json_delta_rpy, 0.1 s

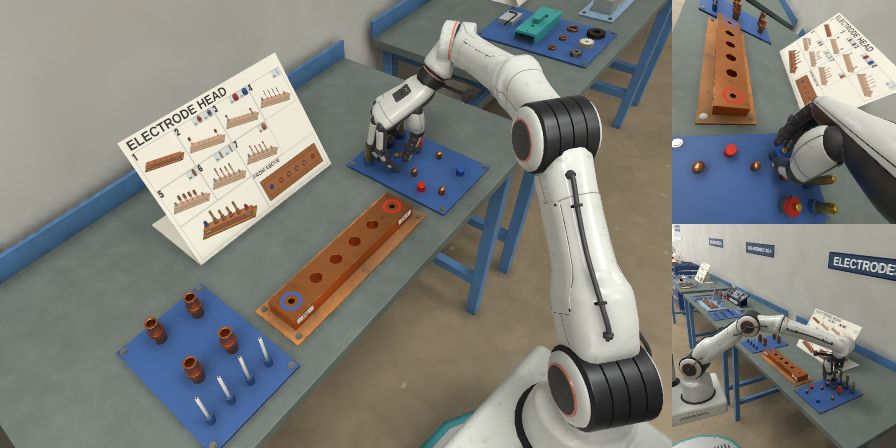R 683 -237 43, 0 0 -100, 49 87 0, 19, tips 21 45 176, 34 84 178, 9 85 178, -14 57 93, -30 56 85. Base. Camera 46 449 826, 54 -41 -73, -66 -75 -7

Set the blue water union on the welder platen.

{"arm": {"position": {"x": 0.1, "y": -0.4, "z": 1.0}, "rotation": {"roll": 0.0, "pitch": -0.2, "yaw": -0.4}, "grip": 0.00, "thumb": {"thumb_x": 0.4, "thumb_y": 2.7, "thumb_z": -1.4}, "index": {"index_x": -0.1, "index_y": -1.5, "index_z": -0.7}, "middle": {"middle_x": -0.1, "middle_y": -1.6, "middle_z": -0.6}}}
